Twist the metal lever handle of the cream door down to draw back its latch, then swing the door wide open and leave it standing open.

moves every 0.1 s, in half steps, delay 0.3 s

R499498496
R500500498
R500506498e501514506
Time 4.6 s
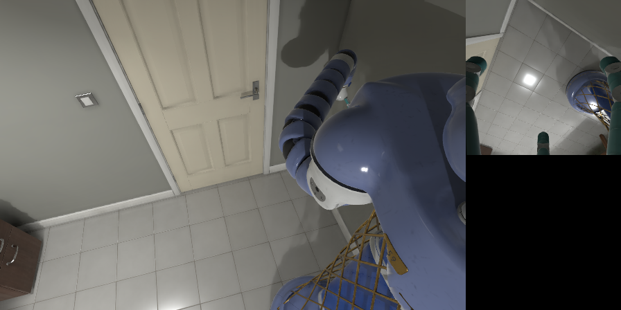C553 R618755514500600500523500403142t500418647i571541647m429541647e584665459

R498516498e501524504
R497528496e499534504
R497536496e500542502
R499546496e501550504
R499554496e502562502
R500564498e503564504
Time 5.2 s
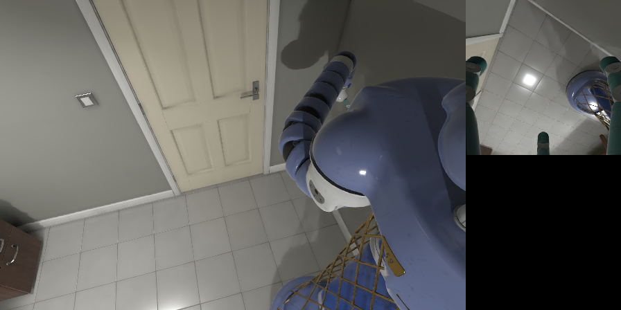C553 R618758514500600500523500403142t500418647i571541647m429541647e584668459

R500564498e503564504
R500558498e503560504
R499554496e501560504
R499550496e500556502
R497550496e498554502
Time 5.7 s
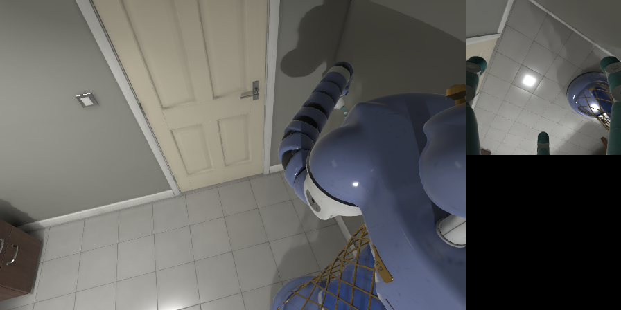C553 R618772514500600500523500403142t500418647i571541647m429541647e585683459

R498550498e501556504
R498552498e501558504
R500552498e503558504
R499552496e500558502
R499552496e500558502
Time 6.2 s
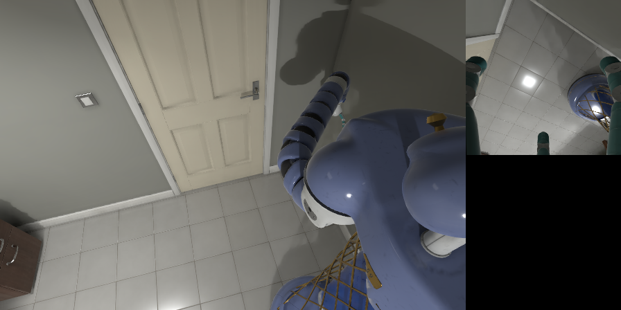C553 R618783514500600500523500403142t500418647i571541647m429541647e585692459

R499556496e500560502
R500554498e503560504
R500552498e501560504
R500552498e501558504
R498554498e500558502
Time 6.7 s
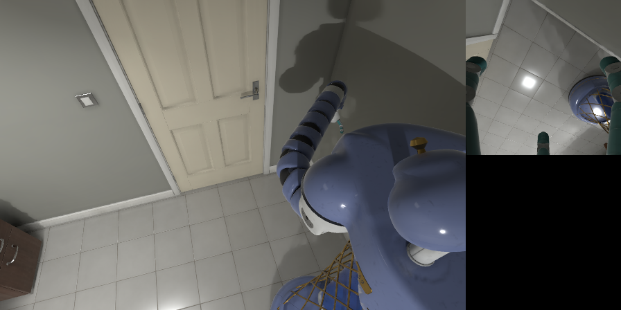C553 R618795513500600500523500403142t500418647i571541647m429541647e585705459

R498552498e500558502
R499552496e500560502
R499552496e500560502
R500554498e500560502
R498550498e500556502
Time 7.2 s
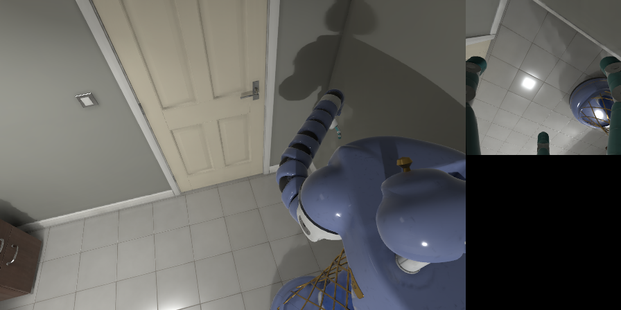C553 R618809514500600500523500403142t500418647i571541647m429541647e585720459

R500542498e500552502
R500532498e500542502
R500520498e501530504
R498510498
hold
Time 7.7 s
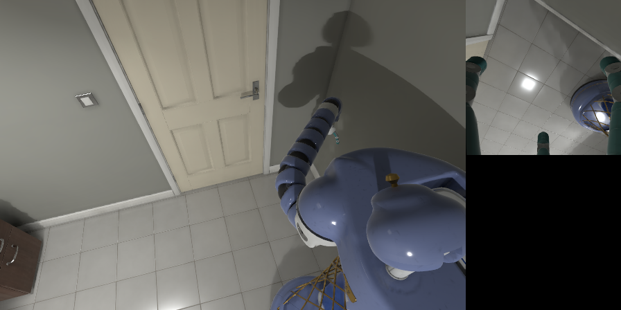C553 R618820514500600500523500403142t500418647i571541647m429541647e585729459

hold
hold
hold
R497494507501496496500t500509500i492495500m508495500
R493490518502492491500t500512500i490494500m510494500
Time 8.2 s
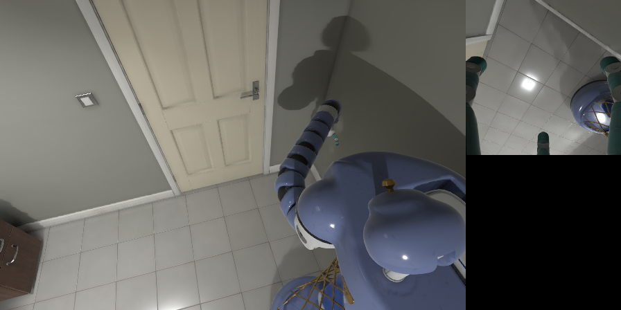C553 R618823514500600500523500403142t500418647i571541647m429541647e585733459

R486480540503482485500t500511500i491495500m509495500
R479470557506474478500t500508499i491495499m509495499
R471464569507470476500t500506500i491495500m509495500
R465460577509468474500t500505500i491495500m509495500
R463458579509466474500t500506500i490494500m510494500
R459460578511464473500t500507500i490494500m510494500
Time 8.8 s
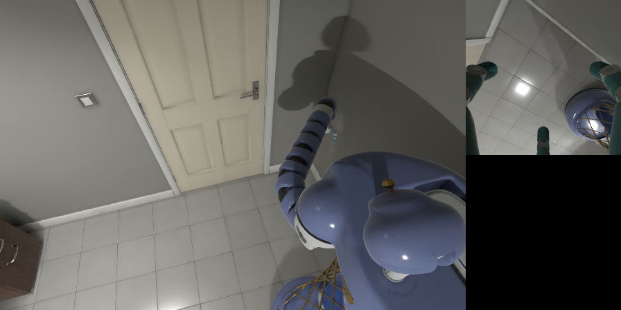C553 R617820520508600502532499405119t500432647i559534647m441534647e580735461

R457458578513464473500t500508500i490494500m510494500e446520517
R452458575513464475500t500508500i491495500m509495500e448518515
R450460574514466477500t500508500i496498500m504498500e451514512
R445458572516464476500t500508500i496498500m504498500
R440460567516464478500t500509500
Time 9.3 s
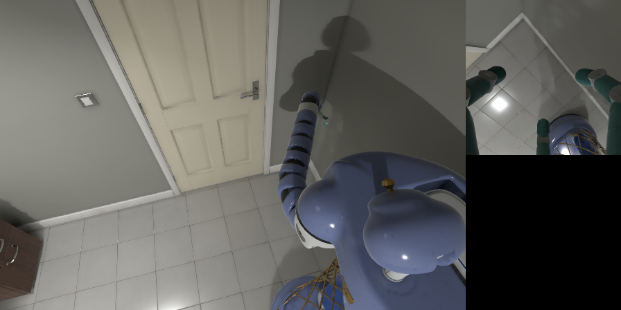C553 R609811538526596513555497417090t500442647i544525647m456525647e569739466

R437464562518462478500t500502500i494497499m506497499
R432468557518462480500t500509499i486492497m514492497
R429472551518462480500t500504499i496498499m504498499
R429474543519462482500t500502500i504502501m495502501
R428476537519462482500
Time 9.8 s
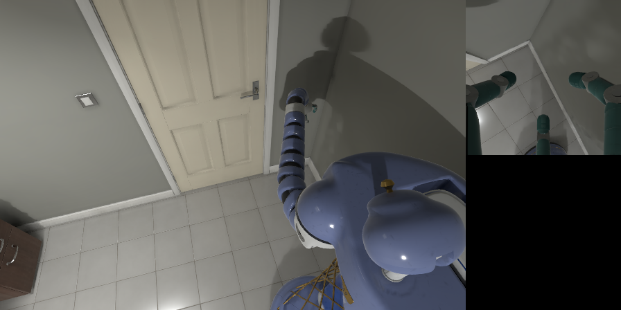C553 R595801556536587534577493437069t500454647i535521646m465520646e556744467

R428476529519462484500m495503501
R427482521519462484500
R427482515519462484500i501501500
R428484507519462484500
R429484500520462486500
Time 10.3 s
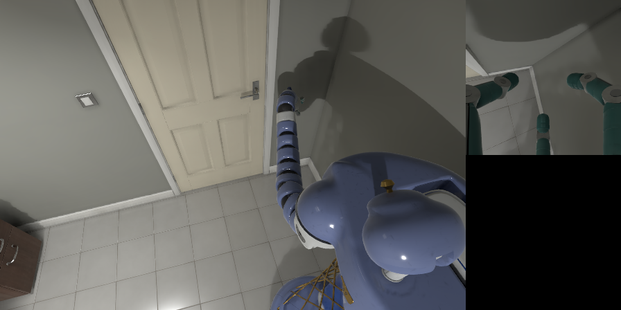C553 R581796565535578553590489458068t500457647i536521647m463521647e550753463

R429482494520462486500
R428482486522460485500
R429482480522462485500
R429480474522462485500
R430480469521464483500
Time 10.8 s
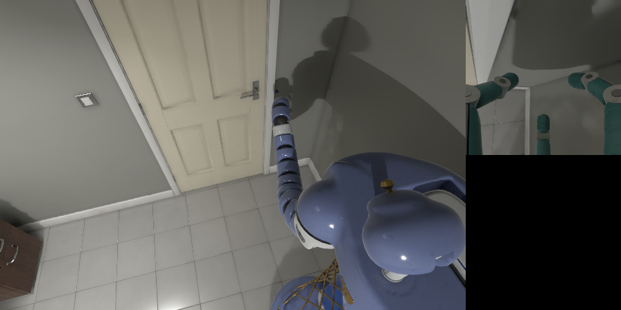C553 R564792568525565572597482483069t500457647i537522647m463521647e549767454

R428476466523464483500
R425478464523464485500e500556449
R421470463525464485500e498550451
R419476461525464485500e493550456
R405472466526464487500
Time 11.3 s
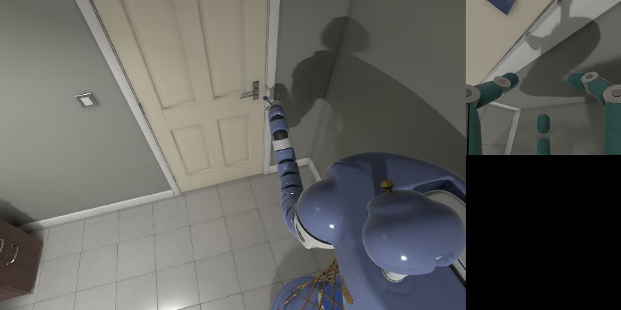C553 R546786562508549587595469509069t500457647i537522647m463521647e551782441

R394468473524466487500
R388472480520468490500
R390472490519472492500
R411476496513480495500
R438484498510486498500
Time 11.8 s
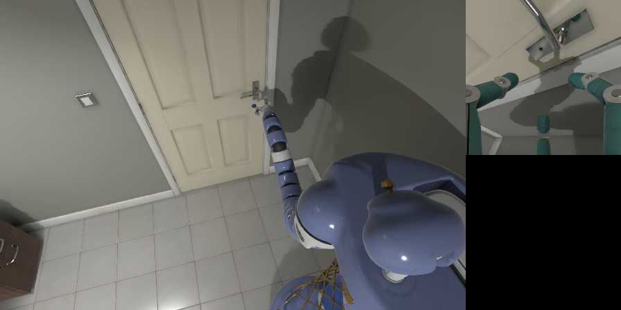C553 R527780555490534594587457525069t500457647i537522647m463521647e549789433

R467490499
R487496498502496500500
hold
hold
hold
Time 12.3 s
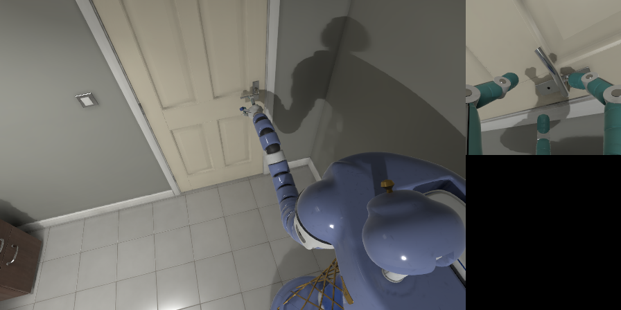C553 R509775554477525594581451533069t500457647i537522647m463521647e543790433

hold
hold
R501496496
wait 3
R497502517
R493504538
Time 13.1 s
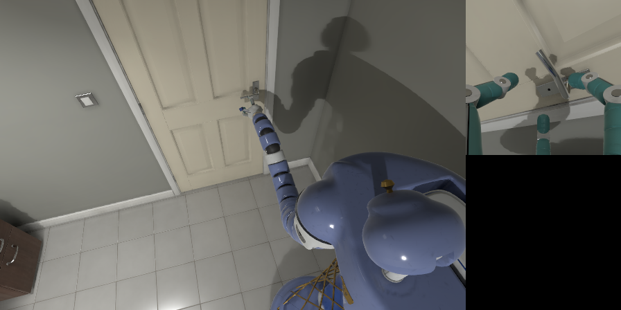C553 R508775554477526594581451533069t500457647i537522647m463521647e543790433

R489510566
R486512582
R484510591
R485510585500502500500
R489506566
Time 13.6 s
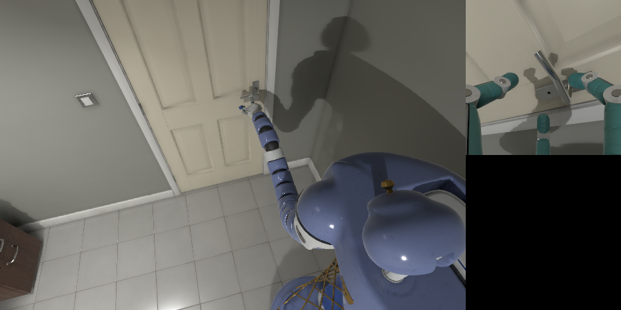C553 R507776560477526594581451533069t500457647i537522647m463521647e541788437

R492506542
R496500521
hold
hold
hold
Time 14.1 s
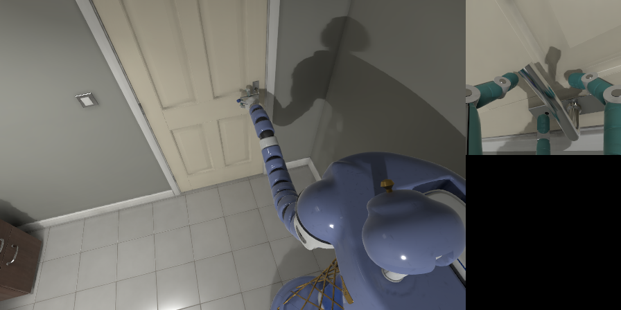C553 R505780578477526594581451533069t500457647i537522647m463521647e535779448

R497506507t500506500i495497500m505497500
R495514515t500512500i490494500m510494500
R495522515500498500500t500512500i489494500m511494500
R500524508501498496500t500512500i489494500m511494500
R504524501502500489500t500512500i489493500m511494500
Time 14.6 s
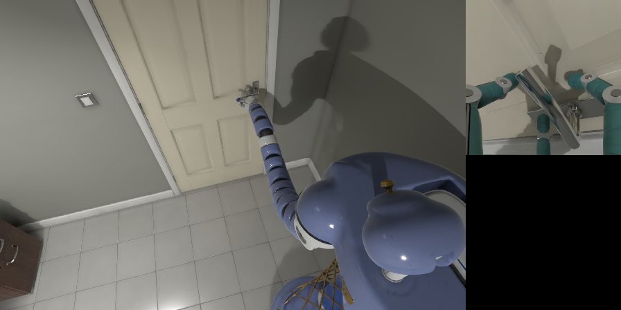C553 R504780580477525594581451533064t500461647i535520647m465520647e534778449

R507524496504500481500t500512500i489493500m511493500
R509524496507500474500t500512500i489493500m511493500
R512522498508500470500t500504499i495497498m505497498
R515520501508500468500t500508496i487493493m512493493
R515520501507500466500t500513491i480489486m518490487
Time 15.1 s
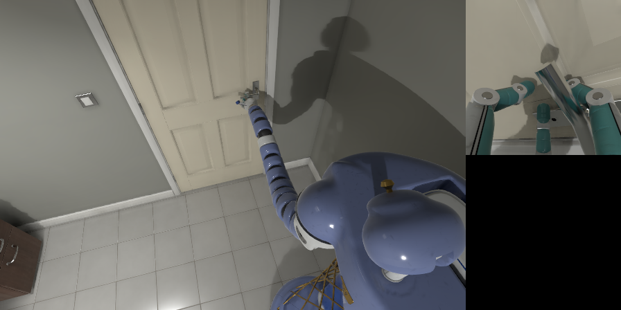C553 R504786581479525594575443532021t500482647i517510648m484509647e532779450

R517518503507502466500t500516491i478488485m520489486
R519518502509502465500t500511493i483491488
R520516500510500467500t500511494i483491489m514492490
R520516500510500467500t500511494
R523514501510500467500
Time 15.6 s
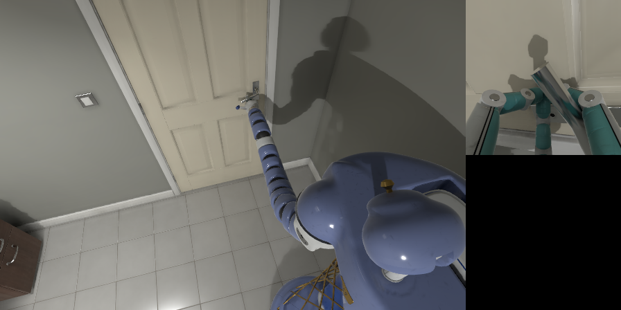C553 R507790582486524596558424528000t500492641i507503641m496503640e530780449

R523512501510500467500t500512494m515492490
R520512500507500472500
R516508501506500478500i483491489
R514504497503502487500t500511494i484491490m514492491
R509500492t500510495i485492491m513492492
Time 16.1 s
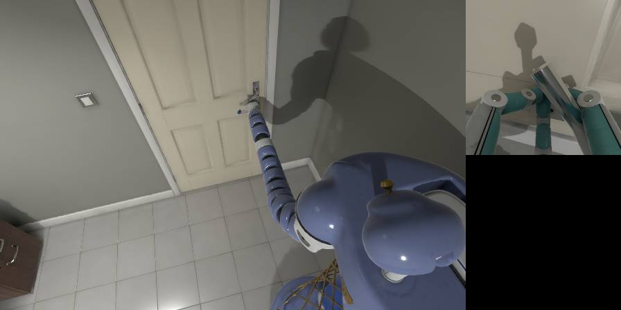C553 R511793583491521597537410523000t500493642i507503641m496503640e529781448

R508500480502504498500t500509495i486493492m512493493e502516487
R510500471500506502500t500508495i487493492m510494493
R510500459501508504500t500507497i489494494m509495495
R508500447500510508500t500506497i490495495m507496496
R502494432501512514500t500505498i492496496m506496497
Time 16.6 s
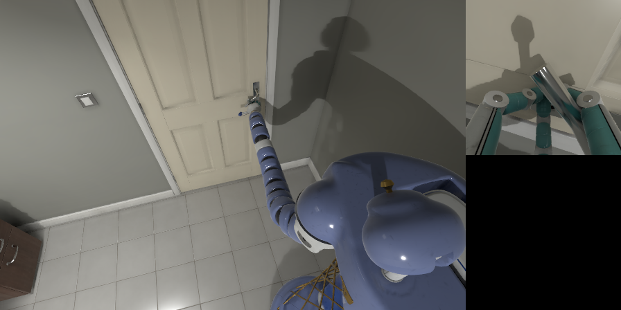C553 R513794581494520598532408521000t500493643i507503642m496503642e529782447

R501496416498514519500t500504498i493496497m505497498
R499492404500516522500t500495503i505503504m494503504
R497492395500518522500i505504505
R493492387500520522500t500496502i505504504
R491494377501522524500
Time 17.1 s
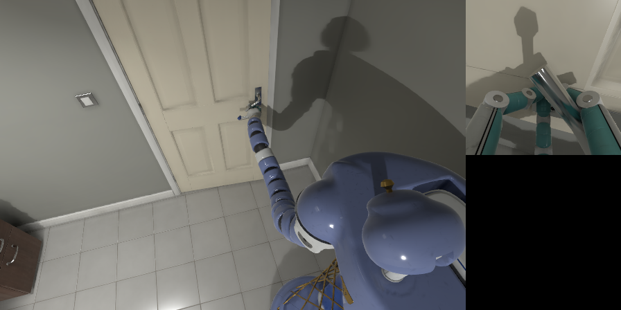C553 R513793565502523597543412520001t500491645i509504645m494504643e533792434

R486490372501520524500
R481492369503516526500i498498499
R476488372504512528500i496498498
R471488375506508527500i495497498
R465486379506506527500i495498498
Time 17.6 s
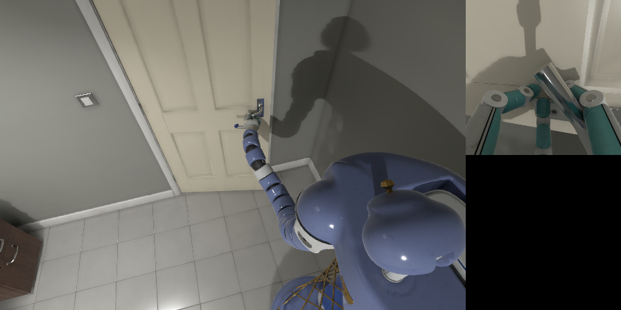C553 R511792541510524596559420514013t500487647i516509649m489506646e533800421

R461490379507506525500i495498498
R456484382510506527500i495498498
R454486383511506524500
R452488383510506520500
R450490384509506514500i497498499
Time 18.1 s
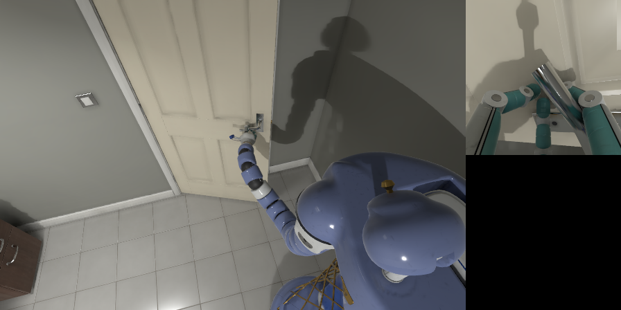C553 R504789513510523597574433508010t500487647i512507647m489506646e530808402

R446490384510506510500
R444492387510506508500
R441494390510508508500
R437492392509506506500i499499499e466512444
R433490393509506506500e463508450
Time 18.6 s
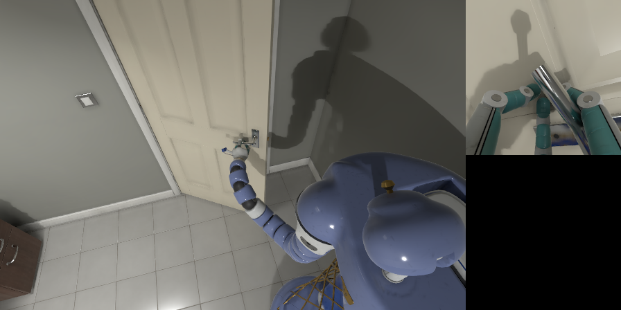C553 R492787488511518598582443501008t500487647i510506646m489506646e523814383

R432490396509506506500
R426490397511506506500i500499500
R422490399511508504500
R420490406511506502500e428504447
R421490414509506502500i501500500e417506433
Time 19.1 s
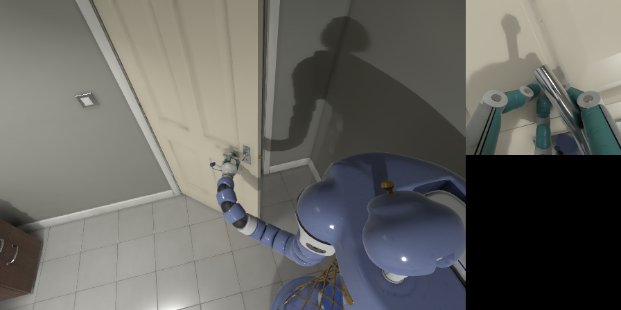C553 R478785465514512598585447494008t500487647i510506646m489506646e516816370

R425490421509504502500e422504436
R431490430509504502500
R441490441509504502500e442498455
R451490451e443496452
R461492459504502499500e452496455
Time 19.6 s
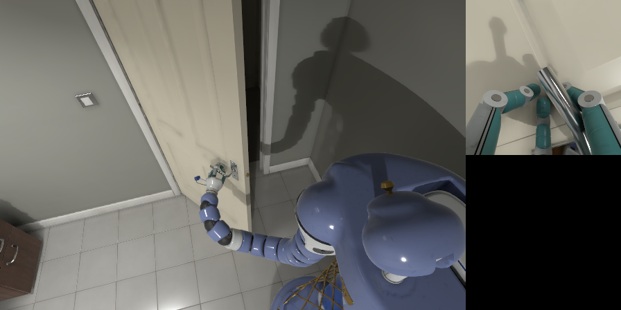C553 R461783445518504598585450487009t500487647i511506646m489506646e501817357

R467492466502502498500
R477490478
R487488486m498502501
R496490493
hold
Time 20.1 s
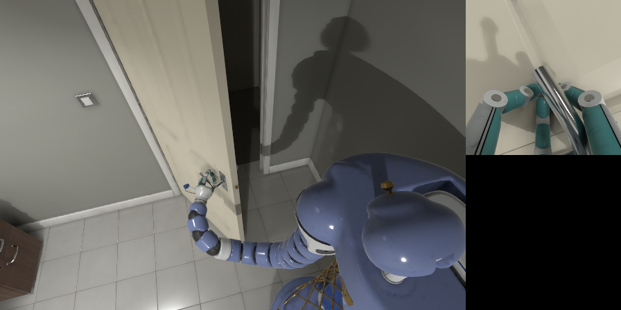C553 R450782435520500598585450483009t500487647i512506646m490505646e489817347

Rm499503501
hold
hold
Rm499502501
hold
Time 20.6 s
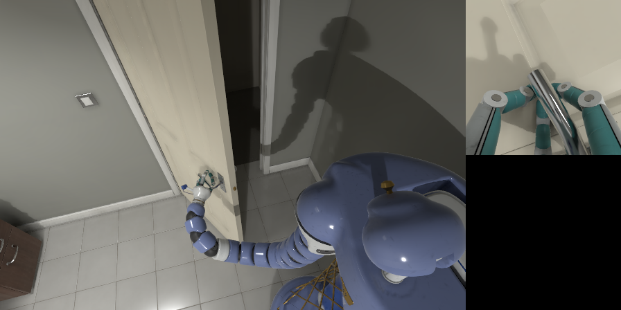C553 R449781434520500598585450483010t500487647i512506646m489507646e487816346

hold
Rm499500501
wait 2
R503498493t500490500i508505500m490505500
R501498485t500481500i518511500m477512499
R498498472t500470500i527516501m466519498e492504471
R496498458t500466500i532519500m456526494e488504451
R493500446502500498500t500463500i534520500m449530489e491506447
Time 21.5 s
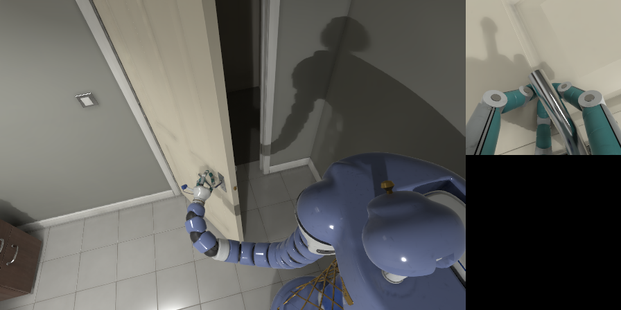C553 R449781434520500598585450483014t500485647i513507646m487508647e487816346

R491504436505500495500t500461499i534520499m460524493e501510453
R492512430508498488500t500474499m485509501e510520451
R493522426511498482500t500488499m502499506e518528439
R496540421513498475500t500497499m509495506e535540440
R500560420514496471500t500499500m506497504e551550451
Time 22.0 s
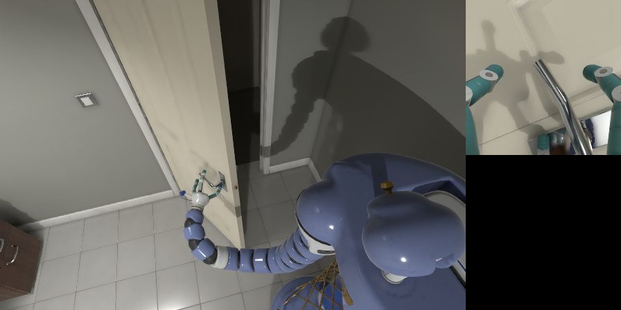C553 R447781423520498598584449482142t500424648i564537648m421546639e487818335

R510584429518496468500m503498502e571562467
R521602441518496466500
R536612456519496465500
R549614468519494463500
R567608480519494465500
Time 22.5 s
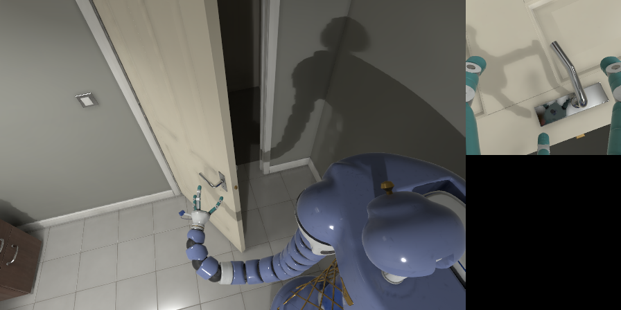C553 R447791408516486598574436479142t500418647i571541646m428542646e495826325

R582600489518494466500
R583580497513486475500
R580566502509478484500
R571554506505470493500
R566550511504464497500
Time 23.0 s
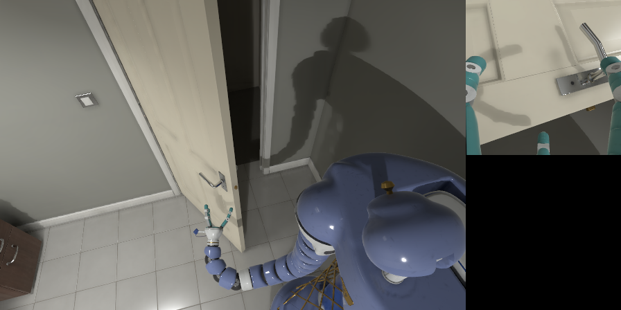C553 R458816401505468594555422470142t500418647i571541646m429541647e520841327

R561550518502460498500
R557550527500460500500
R545552540500458500500e618484598
R527548554500458500500e597476615
R510544559500458500500
